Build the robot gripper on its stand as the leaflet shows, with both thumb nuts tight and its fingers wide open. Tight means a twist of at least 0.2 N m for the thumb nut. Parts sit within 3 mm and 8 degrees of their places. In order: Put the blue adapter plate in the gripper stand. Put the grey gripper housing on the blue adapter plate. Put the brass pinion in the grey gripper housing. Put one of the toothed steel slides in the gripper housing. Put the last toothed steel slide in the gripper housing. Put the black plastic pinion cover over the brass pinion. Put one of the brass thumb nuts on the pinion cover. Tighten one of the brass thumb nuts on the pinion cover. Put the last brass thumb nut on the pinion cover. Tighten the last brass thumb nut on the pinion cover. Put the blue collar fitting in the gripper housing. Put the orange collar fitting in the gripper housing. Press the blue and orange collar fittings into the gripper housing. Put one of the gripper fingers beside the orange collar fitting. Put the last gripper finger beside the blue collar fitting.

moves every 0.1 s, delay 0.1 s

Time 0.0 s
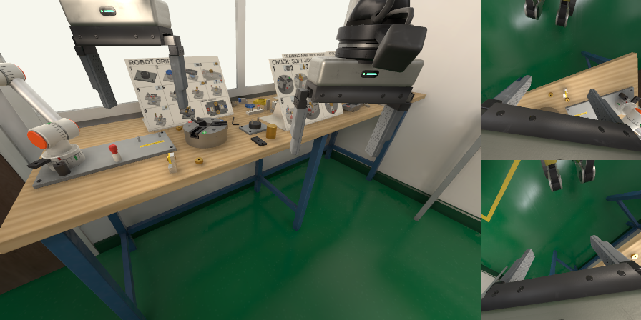C534 R536536315500600500400500506110e596493277 L461521327500600500400500506110e411480277 E503533

hold
R500499500 L500498500
R500495500e500494500 L500494500e500494500
R500489500e500488500 L500489500e500488500
R500484500e500483500 L500484500e500483500
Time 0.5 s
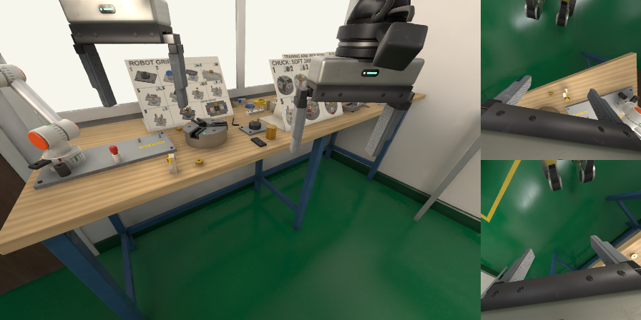C534 R536536315500600500400500506110e596494277 L461521327500600500400500506110e411481277 E503533

R500480500e500481500 L500480500e500481500
R500475500e499479500 L500476500e501479500
R500474500e499478500 L500475500e501479500
R500478500e500479500 L500477500e501479500
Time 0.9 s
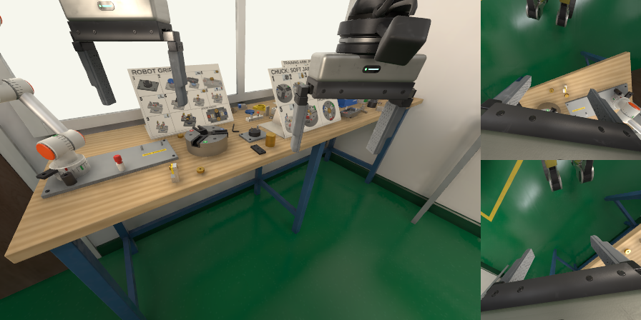C534 R536534315500600500400500506110e596494277 L461519327500600500400500506110e411481277 E503533

R500480500e500480500 L500480500e500480500
R500480500e500480500 L500480500e500480500
R500480500e500480500 L500480500e500480500
R500481500e500480500 L500481500e500480500
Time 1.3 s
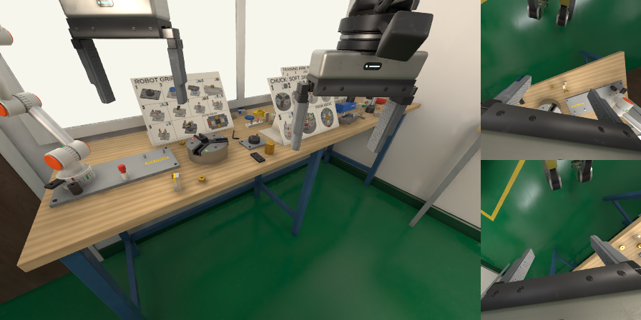C534 R536534315500600500400500506110e595493276 L461519327500600500400500506110e411481277 E503533

R500481500e500480500 L500481500e500480500
R500481500e500480500 L500481500e500480500
R500481500e500480500 L500481500e500480500
R500480500e500480500 L500480500e500480500
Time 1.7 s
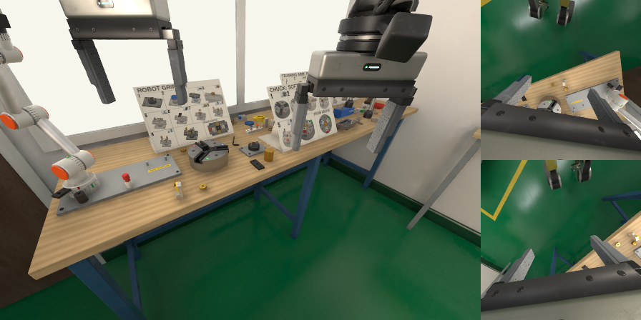C534 R536534315500600500400500506110e595493276 L461519327500600500400500506110e411481277 E503533

R500480500e500481500 L500480500e500480500
R500481500e500481500 L500481500e500481500
R500481500e500481500 L500481500e500481500
R500481500e500481500 L500481500e500481500
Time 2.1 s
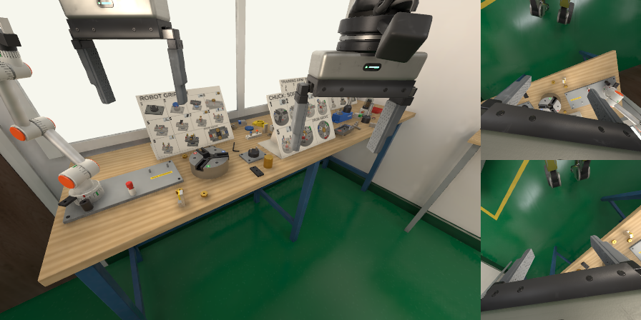C534 R536534315500600500400500506110e595493276 L461519327500600500400500506110e411481277 E503533

R500481500e500481500 L500481500e500481500
R500481500e500481500 L500481500e500481500
R500483500e501482500 L500483500e499481500
R500488500e502483501 L500488500e498482501
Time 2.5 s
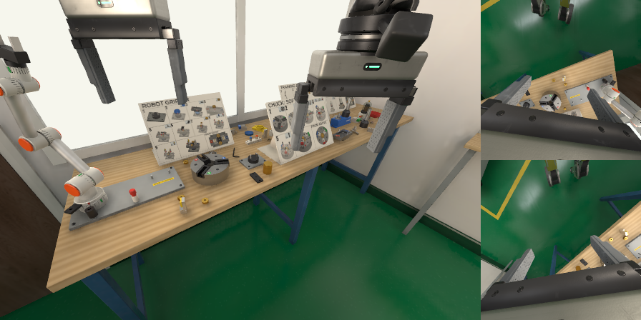C534 R536534315500600500400500506110e595493276 L461519327500600500400500506110e411481277 E503533

R500494500e501490501 L500494500e498489501
hold
hold
hold
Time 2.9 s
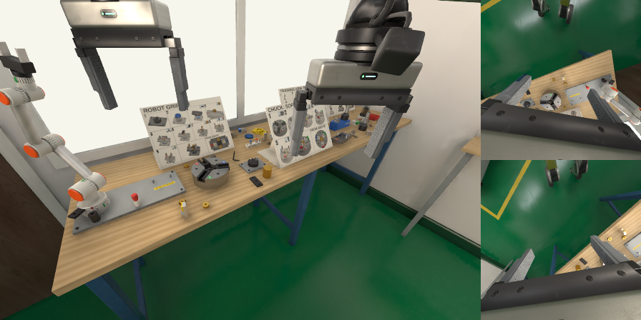C534 R536537315500600500400500506110e596493277 L461521327500600500400500506110e410480277 E503533

hold
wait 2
R498500499500501502500
R495500497499503505500
R491500495497505508500
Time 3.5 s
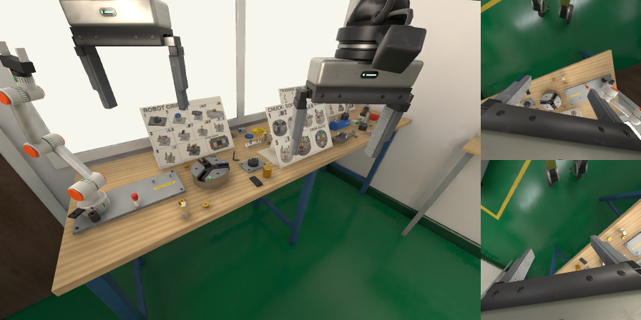C534 R535536315499600500400499507110e596493277 L461521327500600500400500506110e411480277 E503533

R487500494496507511500
R483498492495510515500e509505495
R480495489493513518500e512506493
R478491488491515521500e514510493
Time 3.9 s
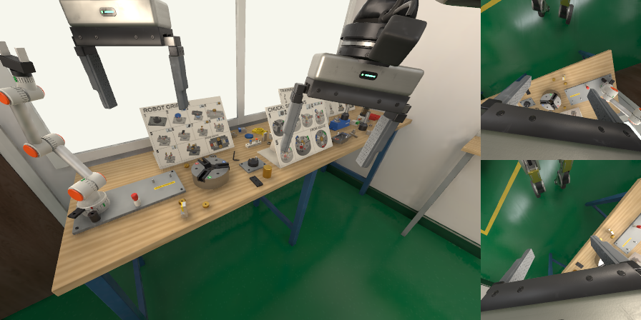C534 R530536312482598496403483518110e599495276 L461521327500600500400500506110e411480277 E503533

R475487488488517524500e516512493
R474481488485520526500
R475473488481522528500
R477465490477524530500
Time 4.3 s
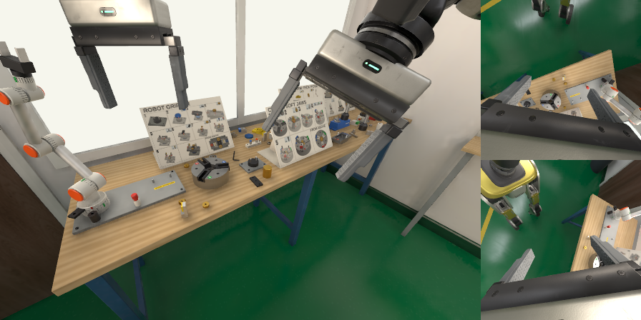C534 R519530307447584489423457547110e606500272 L461521327500600500400500506110e411480277 E503533

R482457494473526531500
R488451499468526532500
R497446505464526534500
R507444512460525536500
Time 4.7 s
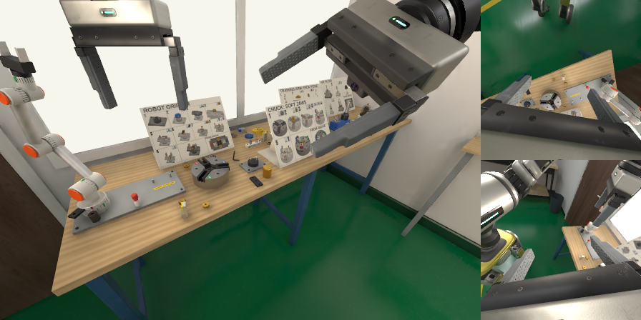C534 R511512304411545491472460587110e614508266 L461521327500600500400500506110e410480277 E503533

R519444518456524537500
R531448524452522538500
R542456529450520539500
R552468533449518541500
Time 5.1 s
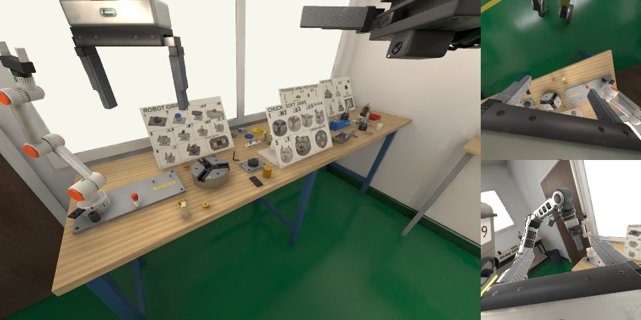C534 R518488311402491517514523596110e622518256 L461521327500600500400500506110e410480277 E503533

R560481535449517543500
R566496534449515544500
R568512530450514545500
R568526524451514545500
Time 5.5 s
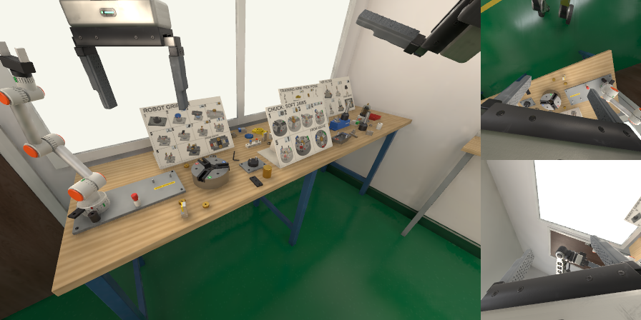C534 R544479326429464560494588546110e627526242 L461521327500600500400500506110e410480277 E503533

R567536516455515543500
R564543508461517538500
R558548500464519533500
R551551490466519529500
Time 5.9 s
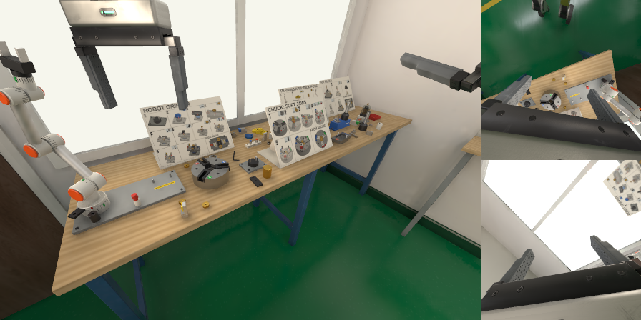C534 R574494333467483593438578493110e628533227 L461521327500600500400500506110e410480277 E503533

R544554482468518527500
R536554474470517524500
R529551468471516521500
R522547465473515518500
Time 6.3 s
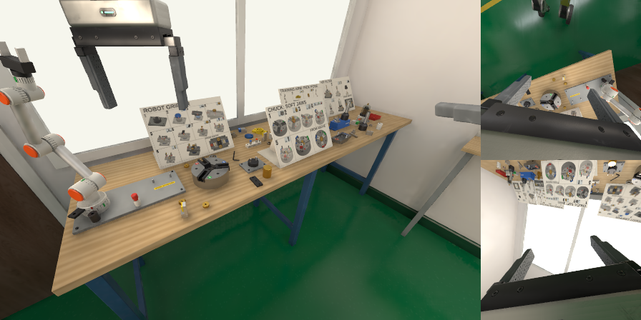C534 R594518325494523597409538485110e626536213 L461521327500600500400500506110e410480277 E503533

R517541463475513514500
R514534462477510510500
R510528463479508508500
R507523465482507506500
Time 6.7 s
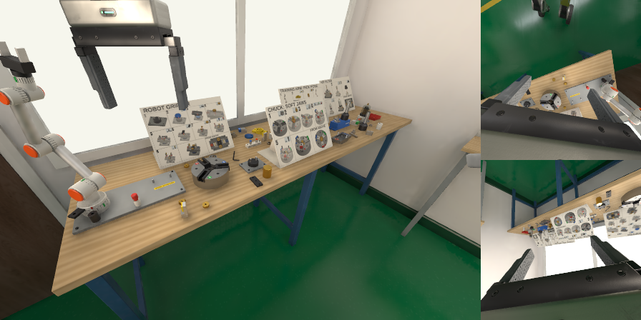C534 R602536309503557582401512495110e623537203 L461521327500600500400500506110e410480277 E503533

R505518468484506505500
R503515472486504504500
R501511476488503503500
R500508481491503502500
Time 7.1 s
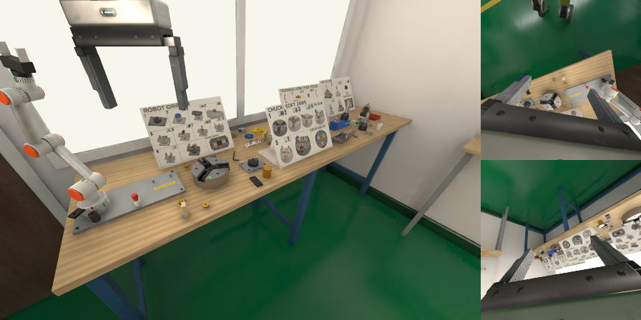C534 R604545294504576565400502503110e620537197 L461521327500600500400500506110e411480277 E503533

R500506486494502501500
R500504492496501501500
R500501497
hold
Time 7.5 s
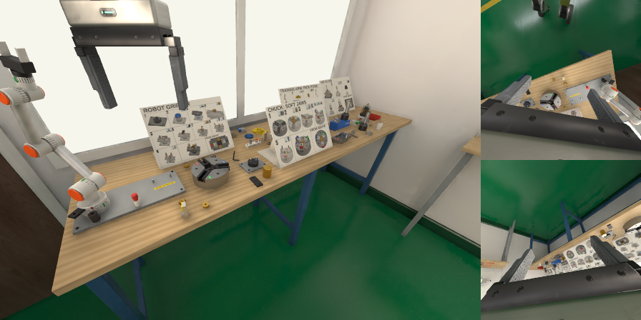C534 R604548287503582557400500506110e619537195 L461521327500600500400500506110e411480277 E503533

hold
L480509491505500500500
L460518482511500499500e448522474
L452520478513500499500e440535471
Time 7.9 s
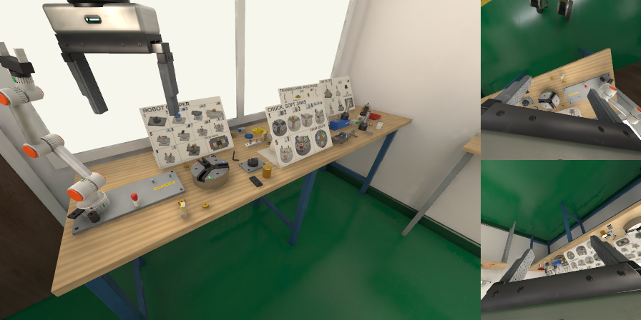C534 R604548287503583556400500506110e619537195 L455524324500600505400500506110e406481275 E503533

L453520479513500499500e446543471
L456520480513500500500e451550469
L455520479513500500500e458558468
L454520478512500500500e464564465
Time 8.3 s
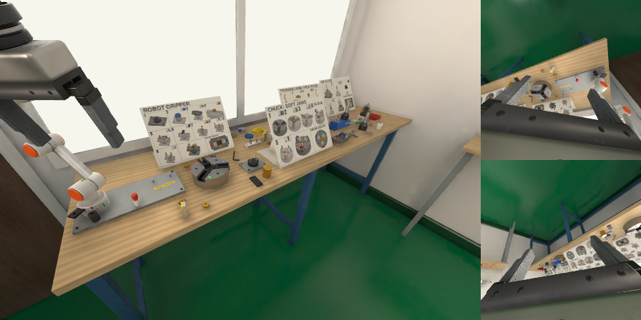C534 R604548287503582557400500506110e619537195 L435533315502596526400500506110e381500261 E503533

L454520479512500499500e474569464
L454519479512500500500
L454519479512500500500e493572455
L454519479512500500500e504565449
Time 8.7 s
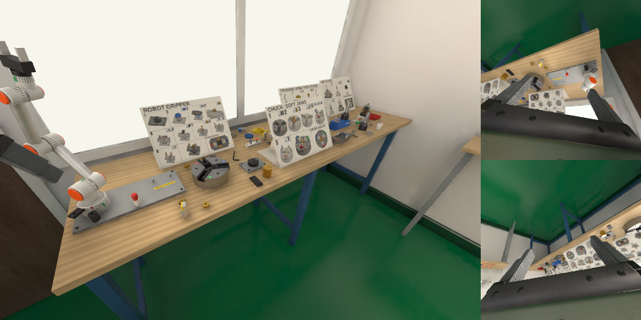C534 R604548287503582557400500506110e619537195 L414541306503589545400501506110e369531245 E503533

L456519479511499500500e513553444
L473511487507499500500e511529462
L491503496502500501500
hold
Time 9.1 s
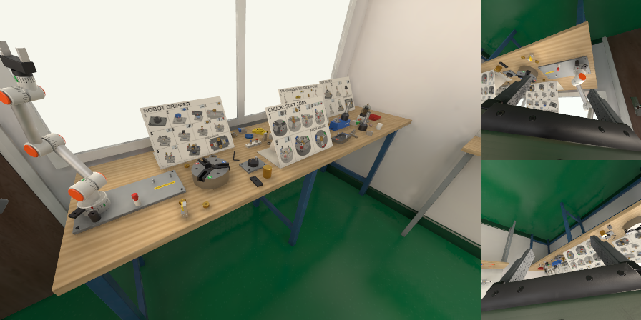C533 R604548287503582557400500506110e619537195 L400548299504582557400500506110e372554224 E503533

hold
E502501
E519509
L500500500 E547523
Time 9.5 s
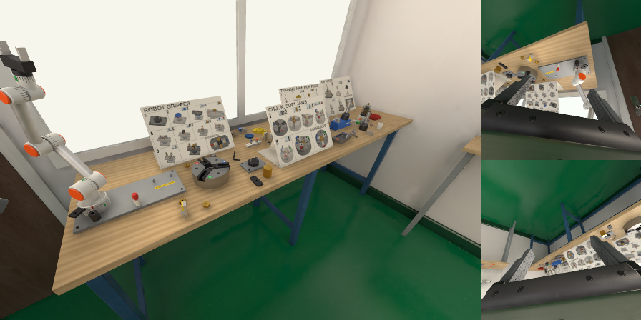C534 R604547286504582557400500507110e619537194 L400547300503582557400500507110e372553225 E503533

E575537
E589543
E580539
E553525
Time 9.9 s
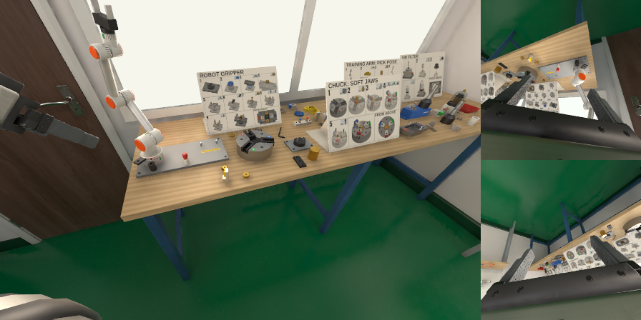C542 R616545253521582553407500537110e602534161 L425545328520582553407500537110e376551265 E521542

hold
hold
hold
hold
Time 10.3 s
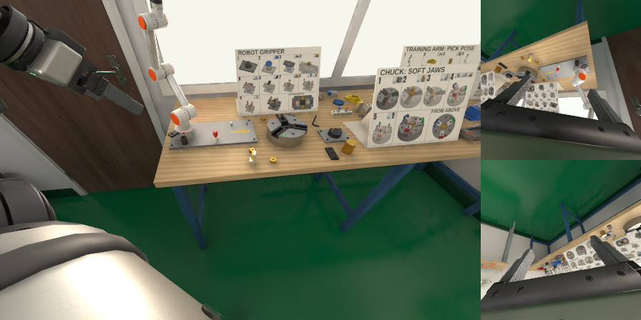C546 R618544238528582549413500549110e591533148 L439544337527582550413500549110e381549282 E529546

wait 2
B500500499
B500500492
B500500479
R500500499 B500500465
L501500500 B500500452
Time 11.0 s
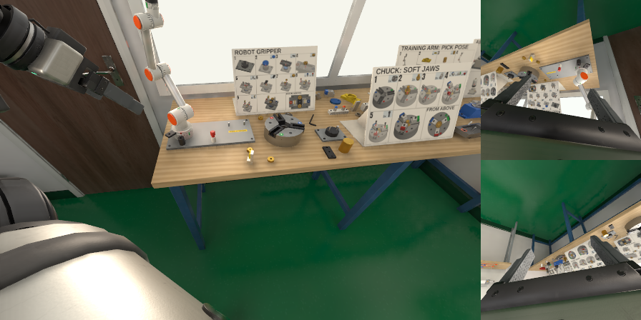C546 R618544238528582549413500549110e591533148 L439544337527582550413500549110e382549282 E529546

R501500499 B500500442
L501500500 B500500435
B500500431
B500500429
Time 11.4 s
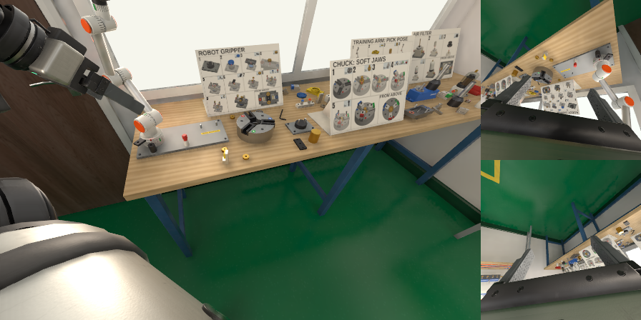C546 R618544237528582549413500549110e591533148 L439544337527582550413500549110e381549282 E529546

L500500500 B500500432
B500500438
B500500447
B500500457
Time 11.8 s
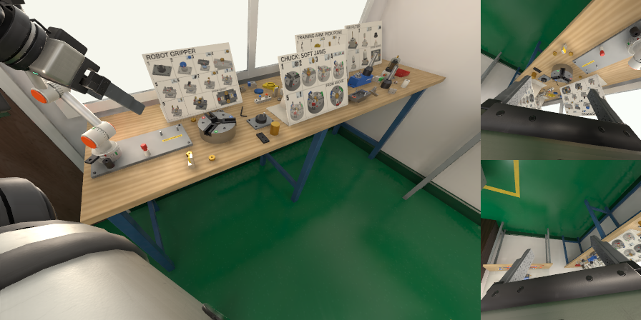C546 R618544237528582550413500549110e591533148 L439544338527583549413500549110e381549282 E529546

B500500471
L499500500 B500500485
R499500501 L498500500 B502500496
B508500500
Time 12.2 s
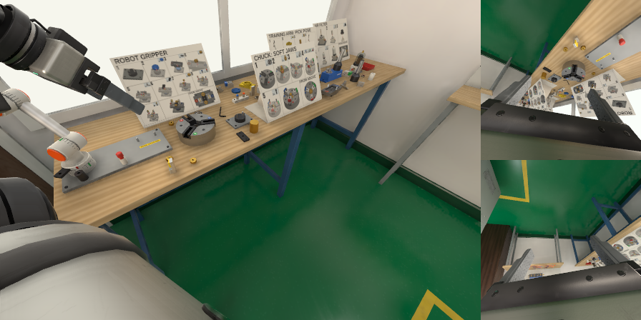C546 R618544237528582550413500549110e591533148 L439544338527583549413500549110e381549282 E529546

B515500500
R501501502 B523500498
B531500497
B538500496
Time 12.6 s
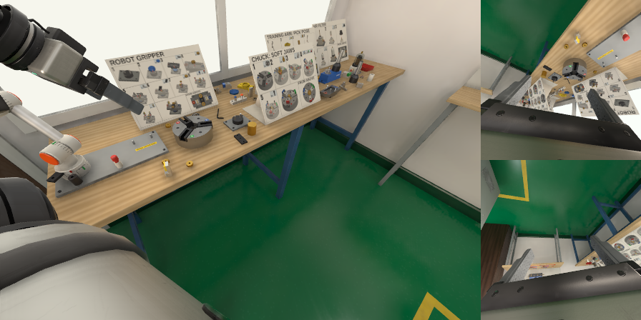C546 R618544238528582550413500549110e591533148 L439544338527582550413500549110e382550282 E529546

B544500496
B549500496
B554500495
B558499494
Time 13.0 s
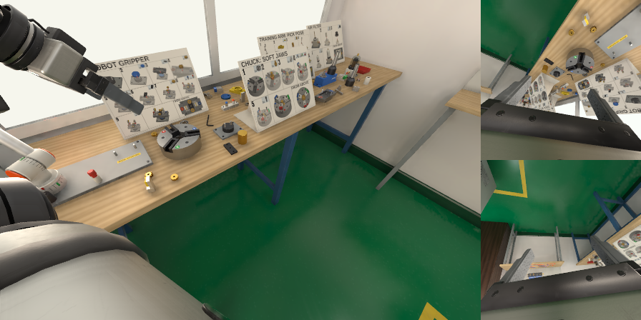C546 R618544238528582550413500549110e591533148 L439544338527582550413500549110e382550282 E529546

B562499494
L501500500 B566500494
B568500494
B569500494
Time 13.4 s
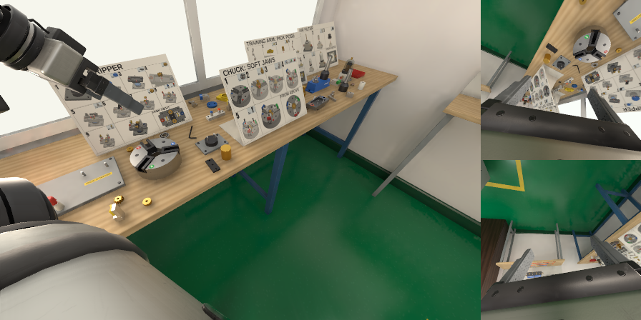C546 R618544238528582550413500549110e591533148 L439544337527582550413500549110e381550282 E529546

B570499494
B569499494
B568500494
B566500494
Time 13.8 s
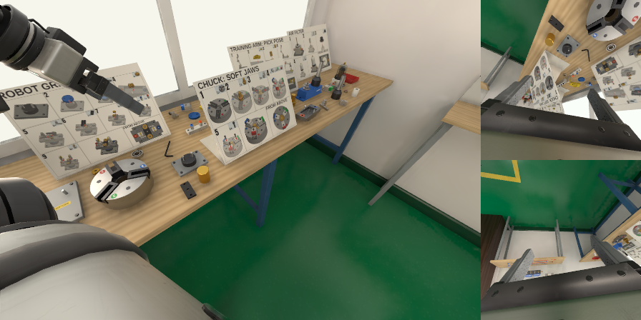C546 R618544238528582549413500549110e591533148 L439544337527582549413500549110e381549282 E529546

B563500494
B559500495
B555500495
B551499495
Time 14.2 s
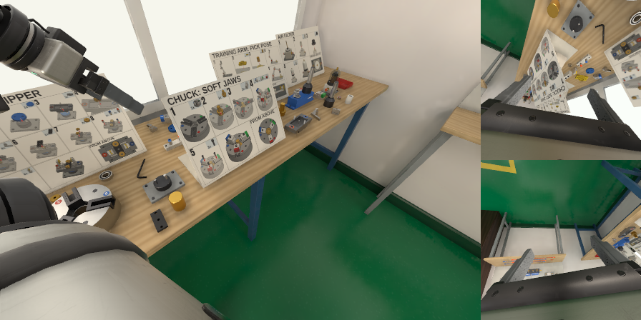C546 R618544238528582549413500549110e591533148 L439544337527583549413500549110e381549281 E529546

B545499496
B538500497
B531500497
B525500497
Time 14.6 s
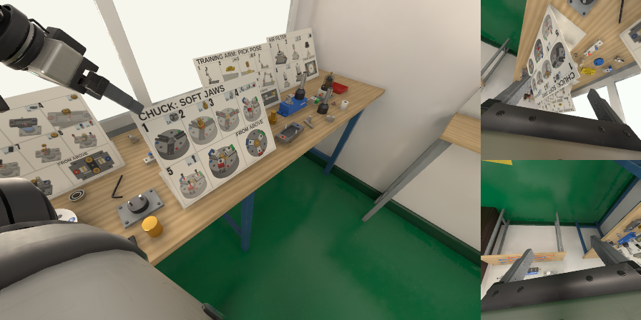C546 R618544238528583549413500549110e591533148 L439544337527583549413500549110e381549281 E529546

B518500498
B510500499
B504500502
B504500511
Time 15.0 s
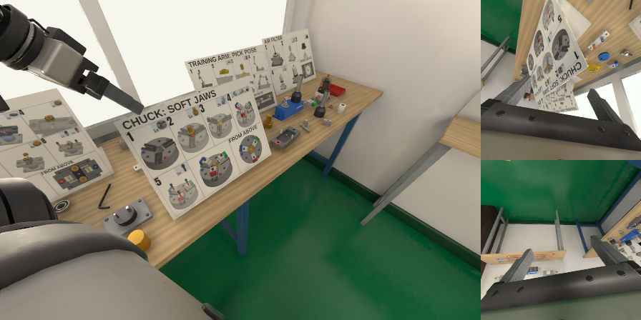C546 R618544238528583549413500549110e591533148 L439544337527583549413500549110e381549281 E529546

B511500525
L500500501 B518501539
R501501503 L500501502 B524501551
R500500502 B529501560
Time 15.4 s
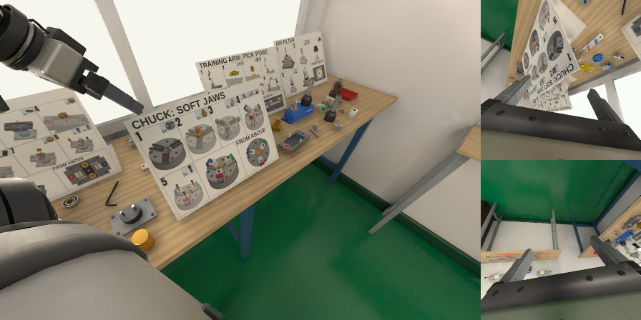C546 R618544238528582550413500549110e591533148 L439544337527582550413500549110e381550282 E529546

B532502566
L500500500 B533502570
R499500501500499500500 B533502571
B532502568
